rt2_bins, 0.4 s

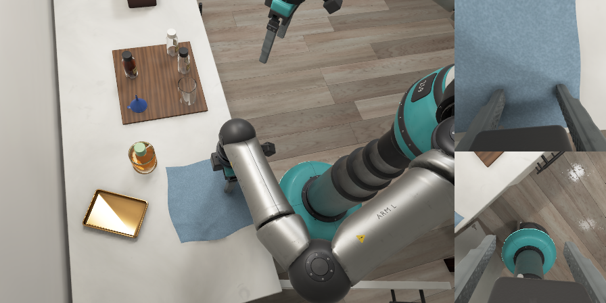R 399 29 227, 0 0 -100, 0 -100 0, 80. L 350 287 13, 0 0 -100, 70 -71 0, 60. Camera 283 554 765, 12 -40 -91, -86 -50 11

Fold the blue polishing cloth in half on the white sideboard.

0 128 128 128 128 128 128 0 140 114 128 128 128 128 64
